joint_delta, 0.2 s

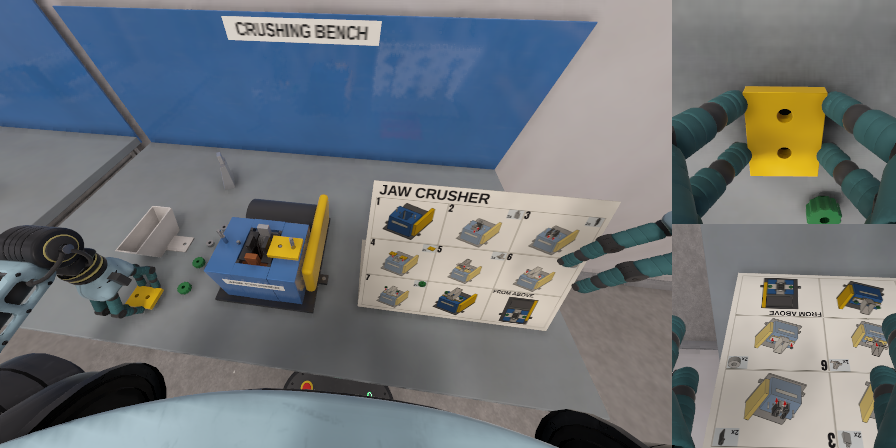R joints 89 100 -56 131 113 -114 -53, 284 -368 271, 0 0 -100, 0 100 0, 112, tips 19 -66 131, 19 66 131, -19 66 131, -19 -66 131. L joints -48 50 47 121 -116 96 -2, 271 486 22, 0 0 -100, 100 -4 0, 42, tips 18 30 130, 19 -29 131, -19 -29 130, -19 29 131. Torso joints 634. Camera 125 7 546, 60 5 -79, 9 -100 0

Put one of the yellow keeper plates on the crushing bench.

R500501500500500500500500t500500500i500500500r500500500 L499499497499497496499485t500488498i500521494m500520494r500478494
